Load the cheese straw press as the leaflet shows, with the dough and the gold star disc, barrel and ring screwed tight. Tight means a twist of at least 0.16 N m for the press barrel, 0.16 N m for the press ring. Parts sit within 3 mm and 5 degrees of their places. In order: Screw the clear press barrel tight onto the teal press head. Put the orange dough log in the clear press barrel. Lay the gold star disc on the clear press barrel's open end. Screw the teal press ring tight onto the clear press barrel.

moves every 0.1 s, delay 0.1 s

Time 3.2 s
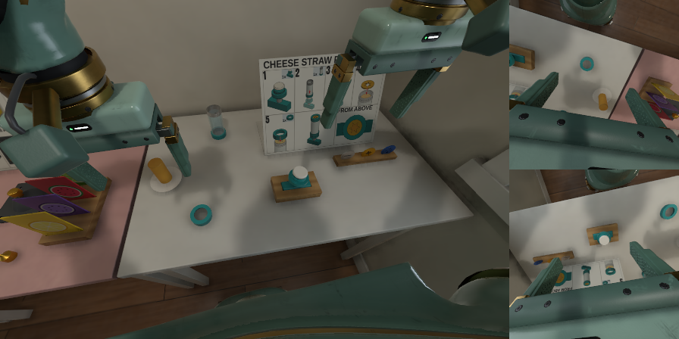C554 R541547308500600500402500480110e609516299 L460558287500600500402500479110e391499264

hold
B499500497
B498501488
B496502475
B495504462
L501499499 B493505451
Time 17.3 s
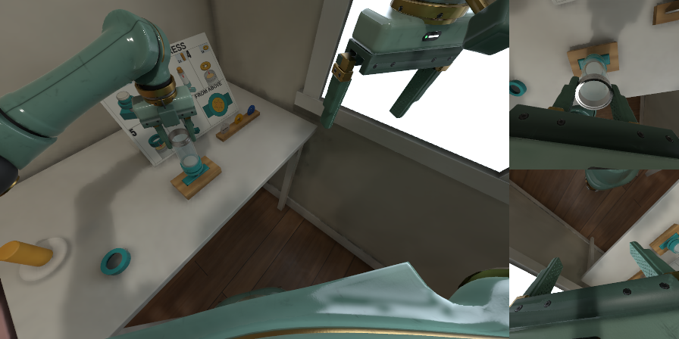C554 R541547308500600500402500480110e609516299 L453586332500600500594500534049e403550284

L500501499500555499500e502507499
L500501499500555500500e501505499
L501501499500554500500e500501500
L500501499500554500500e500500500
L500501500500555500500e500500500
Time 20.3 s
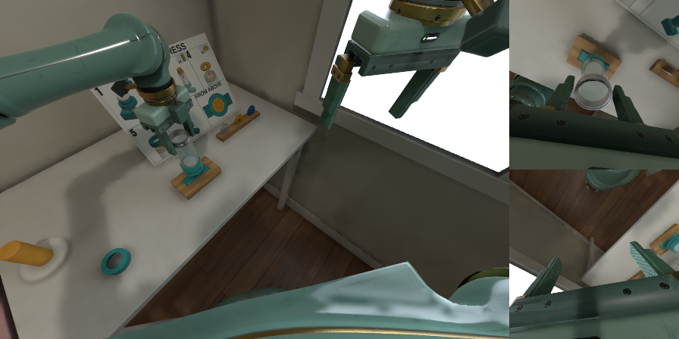C554 R541547308500600500402500480110e609516299 L453587333500600500533500595062e400535284

L501499500500448500477
L500499499500461500500
L500499499500481500500
L500499499500510500500
L500499499500537500500
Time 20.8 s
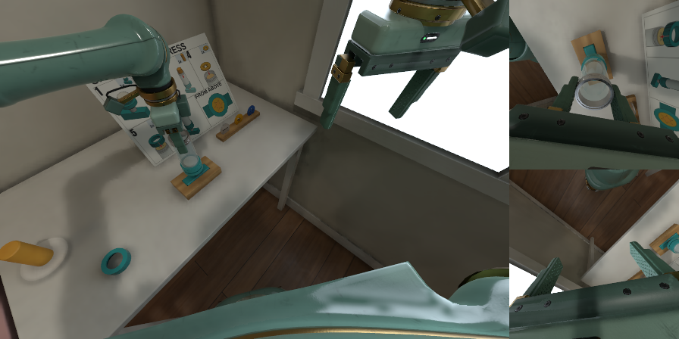C554 R541547308500600500402500480110e609516299 L453587333500600500471500596050e400528283

L500499499500553500500
L500499499500557500500
L500499500500556500500
L500500500500557500500
L500500500501556500500
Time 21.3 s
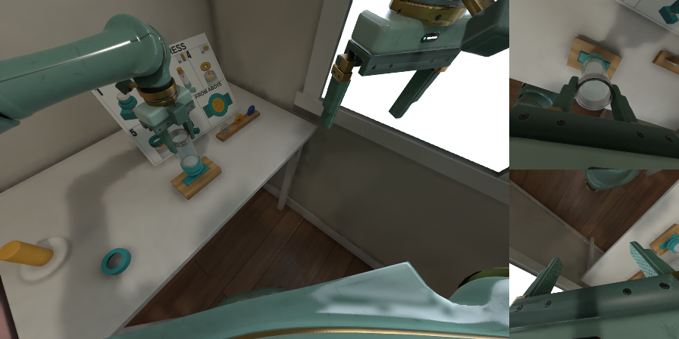C554 R541547308500600500402500480110e609516299 L453587333500600499561500579050e400536284

L500500500501556500500
L500500500501557500500
L500500500501557500500
L500500500501557500500
L500500500500556500500e505520500
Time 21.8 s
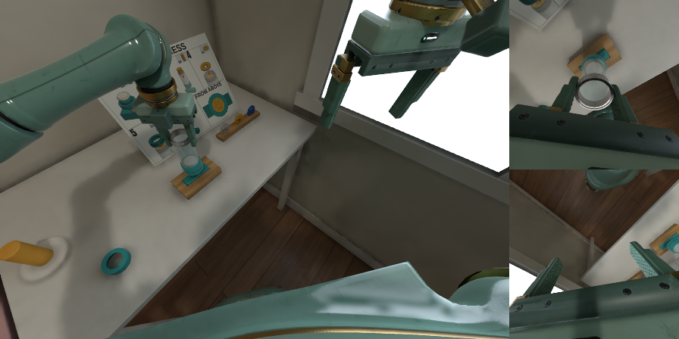C554 R541547308500600500402500480110e609516299 L453587333500600500599500490050e401544284

L500500501500557500500
L500500500501556500500
L500500500501557499500
L500500500501556500500
L501499500501557500500e509519500
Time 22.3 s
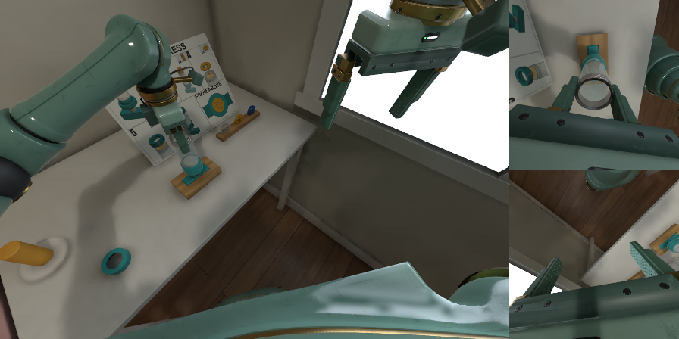C554 R541547308500600500402500480110e609516299 L453587333500600499542499409050e404553284

L501499500501556500500
L500499500501540500500
L500499500501518499500
hold
hold
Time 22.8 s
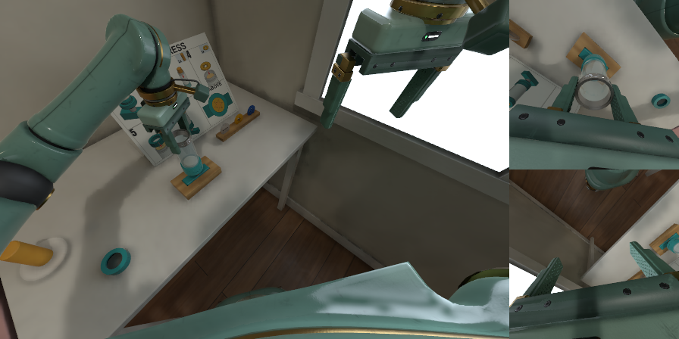C554 R541547308500600500402500480110e609516299 L453587333500600499477500403050e407560284

L501499500501502500515
L501499500501500500512
L500499499500481500500
L499500498500460500500
L499499499500449500500e492487499
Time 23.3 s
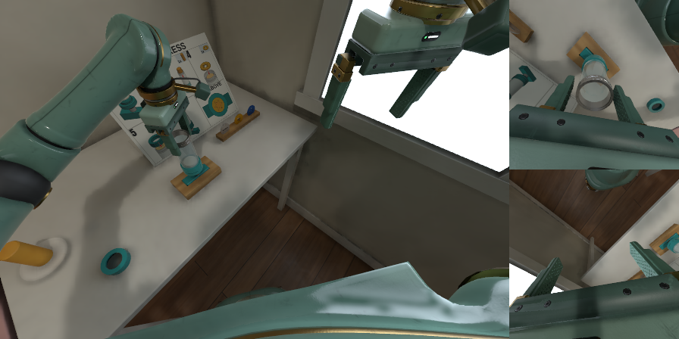C554 R541547308500600500402500480110e609516299 L453587333500600500493500400062e407559284

L500500499500447500500
L500499500500446500500
L500499500501446500500
L500499500501447500500
L500500499500447500500
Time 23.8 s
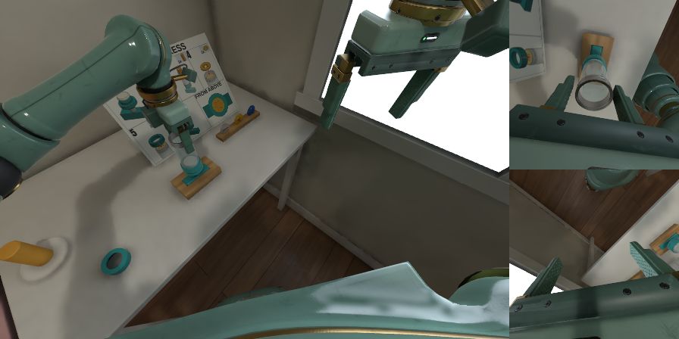C554 R541547308500600500402500480110e609516299 L453587333500600500578500437062e403551284

L500500499500447499500e496487500
L500500500500448499500
L500499500500447500500
L500499500500447500500
L500499499500447500500
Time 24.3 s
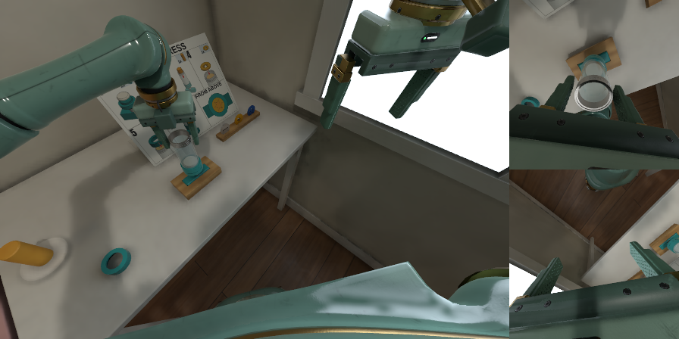C554 R541547308500600500402500480110e609516299 L453588333500600500598500519062e401543284

L500499499500447500500
L500499499500448500500
L501499500500447500500
L501499499500447500500
L500499499500447500500
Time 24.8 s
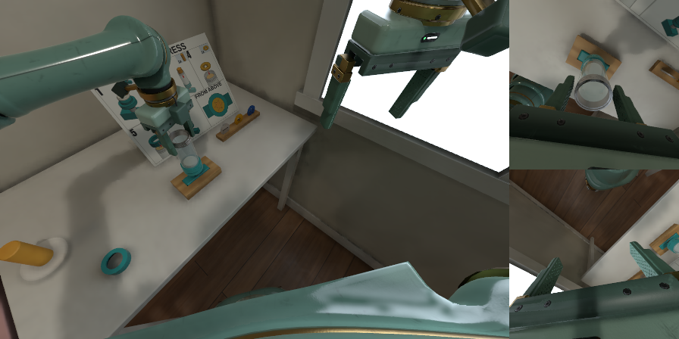C554 R541547308500600500402500480110e609516299 L453587333500600500532500595062e400534284

L500499499500447500500
L500499499500451500477
L501499499500467500500
L501499499500488500500
L500499499500517500500
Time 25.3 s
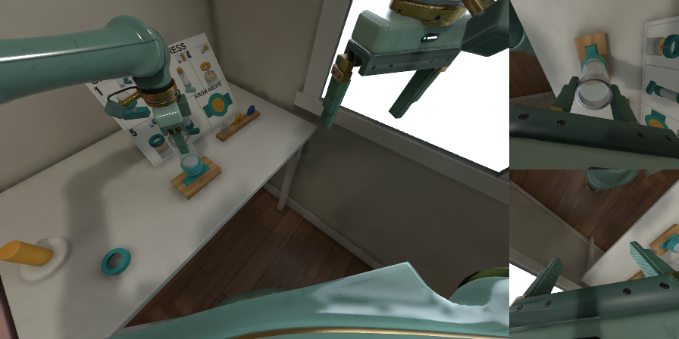C554 R541547308500600500402500480110e609516299 L453587333499600500456500590050e400527283

L500499499500540500500
L500499499499551500500
L500499499499553500500
L500499500500552500500
L500499500500553499500
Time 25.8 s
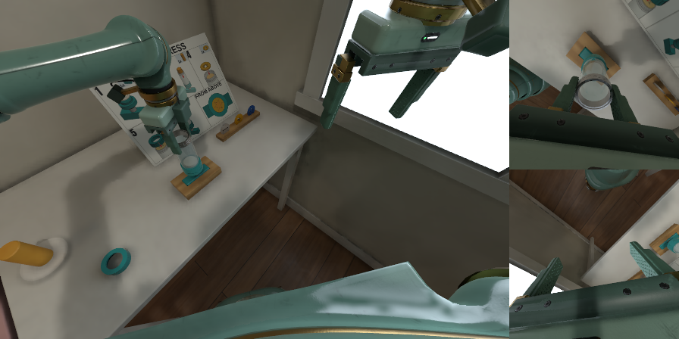C554 R541547308500600500402500480110e609516299 L453587332499600500529500596050e400532284

L500499500500552500500
L500499500500552500500
L501499500500553500500
L501499499500553500500
L500499499501552499500
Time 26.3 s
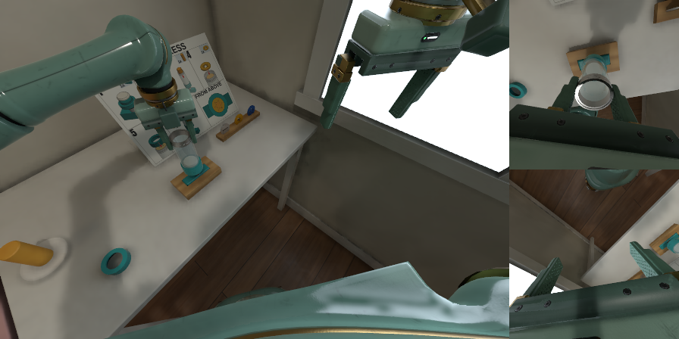C554 R541547308500600500402500480110e609516299 L453587333499600499595501532050e401540284

L500500499500552499505
L500500499500552499500e504520500
L500500499500553500500
L500500500500553500500
L500500500500552500500
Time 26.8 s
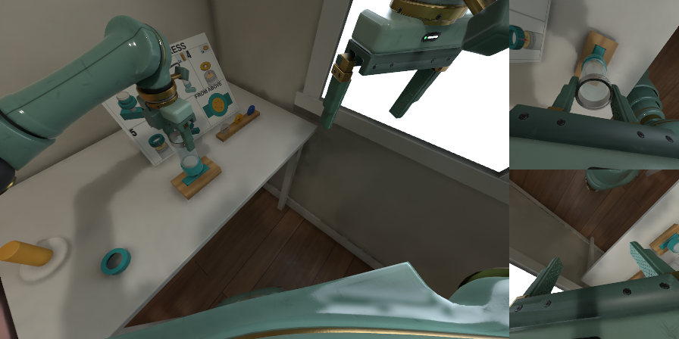C554 R541547308500600500402500480110e609516299 L453587332500600500581500441050e402549284

L500500500500548499500
L501500500501543499500
L501500500501537500500
L501500500501530500500
L500500500500519500500
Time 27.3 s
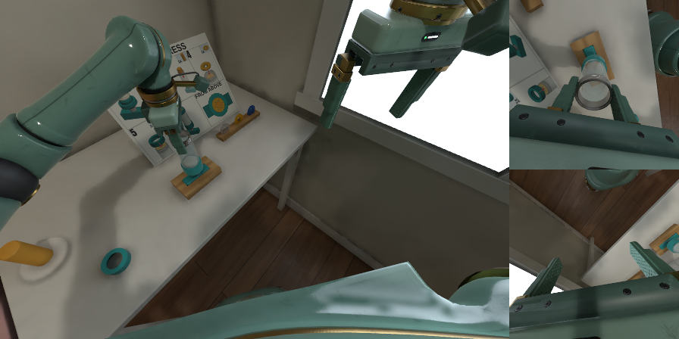C554 R541547308500600500402500480110e609516299 L453587333500600500523500403050e405556284

hold
hold
hold
L500500500501501500514
L500500500501501500511
hold
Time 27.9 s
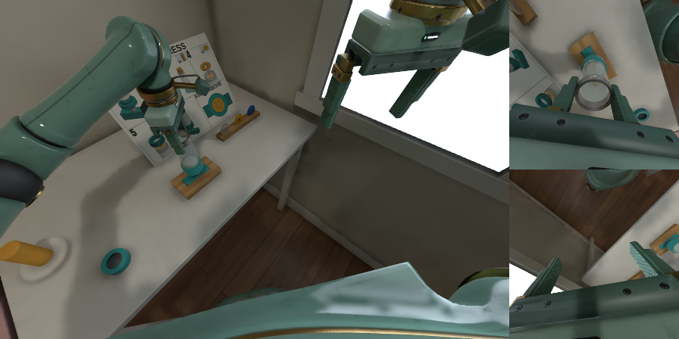C554 R541547308500600500402500480110e609516299 L453588333500600500507500400058e405557284

hold
hold
hold
L500491499
L500481499500499500500e499486504
L495468499500497501500e495473504
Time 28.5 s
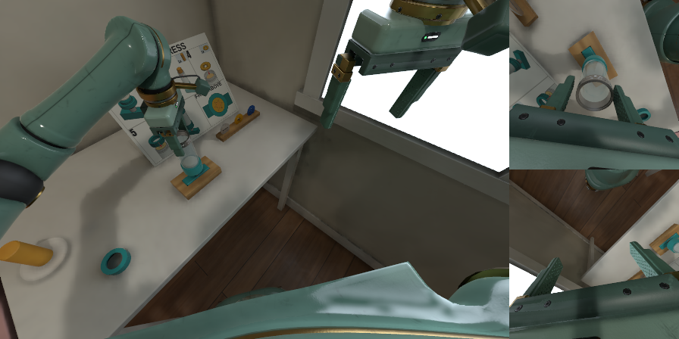C554 R541547308500600500402500480110e609516299 L453587333501600500506500400062e405557284

L489460499499494500500e491464502
L477462498500487500500
L465473496500480500500
L453487493500473500500e465477478
L446496491500468500500
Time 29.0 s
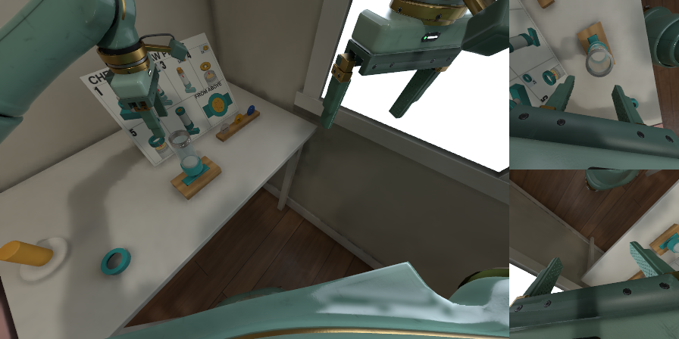C554 R541547308500600500402500480110e609516299 L444570332500600500524500403062e398542282

L442500488500465500500
L441500486499464500500
L444499484499465500500
L445498481500464500500
L448499476500464500500
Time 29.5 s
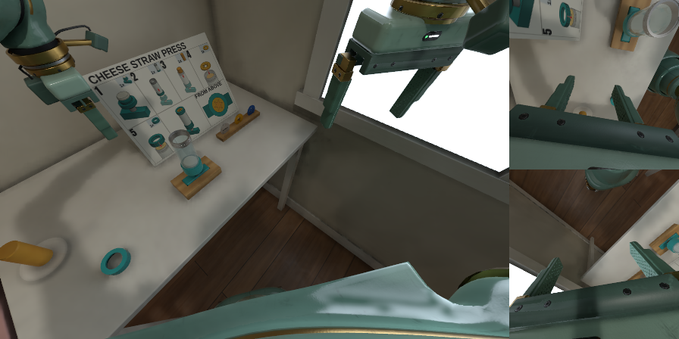C554 R541547308500600500402500480110e609516299 L415569326500600500576500435062e380536266

L453500473500465500500
L459500467500464500500
L462500461499464501500
L464501458499464501500
L466504457499465500500
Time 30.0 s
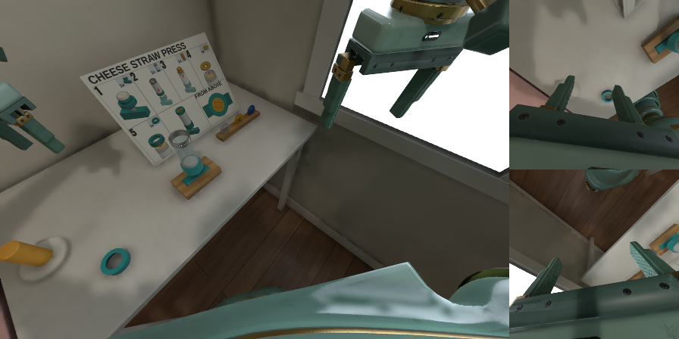C554 R541547308500600500402500480110e609516299 L393569312500600501599500489062e368533244

L468514455500465500500
L470526452500466500500
L473536450499467500500
L477542452499470500500
L483545460499476500500
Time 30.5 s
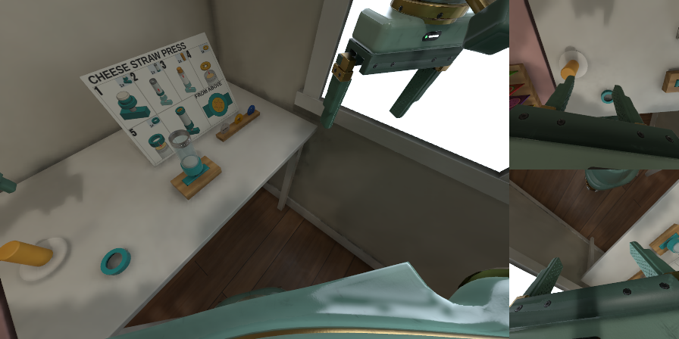C554 R541547308500600500402500480110e609516299 L375579286500600501583500555062e363536215

L488546468500481500500
L492536480500488500500
L495524490500494500500
L498511497
L499503499
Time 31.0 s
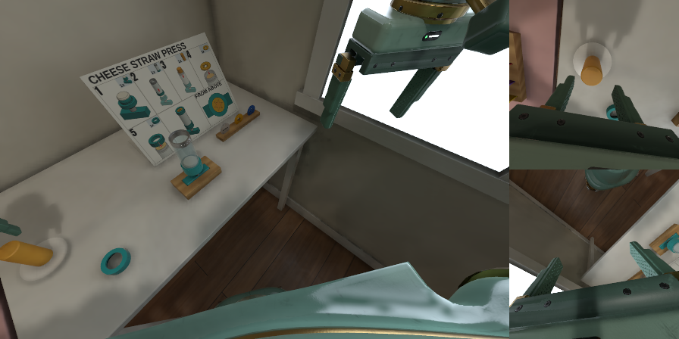C554 R541547308500600500402500480110e609516299 L369599272500600500563500578062e365536200

hold
hold
L499507499
L498514499
L497517498
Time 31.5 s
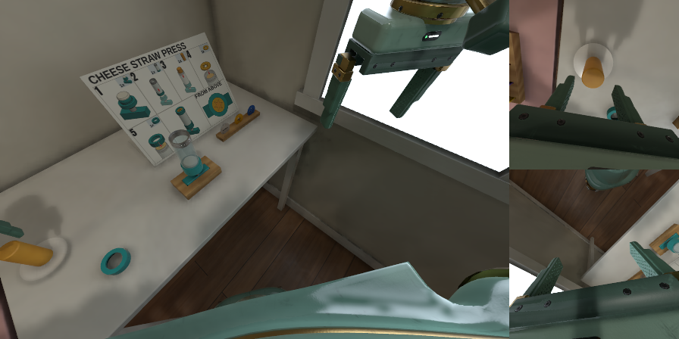C554 R541547308500600500402500480110e609516299 L368601272500600500563500578062e365536200

L497514499500500500489
L498509499
L499504500
L500501500
hold
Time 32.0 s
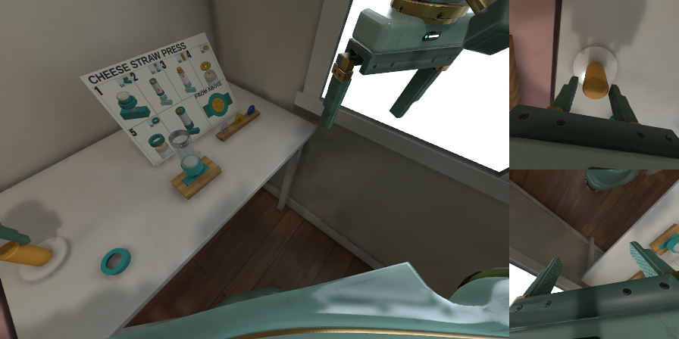C554 R541547308500600500402500480110e609516299 L367608271500600500563500578051e365537201

hold
L500499499500500500485
hold
hold
hold
